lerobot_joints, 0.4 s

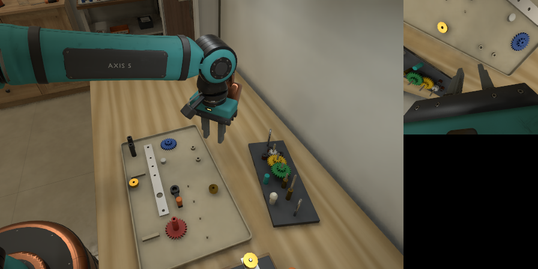R joints -11 13 90 0 77 -39, 778 134 898, 0 -1 -100, -76 64 0, 33. Camera 673 -363 1381, 10 72 -69, 98 -18 -4
{"j1.pos": -10.8, "j2.pos": 13.4, "j3.pos": 89.9, "j4.pos": -0.5, "j5.pos": 76.5, "j6.pos": -39.0, "grip.pos": 30}

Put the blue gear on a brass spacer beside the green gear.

{"j1.pos": -18.2, "j2.pos": 6.3, "j3.pos": 101.1, "j4.pos": -0.1, "j5.pos": 72.3, "j6.pos": -28.7, "grip.pos": 28}
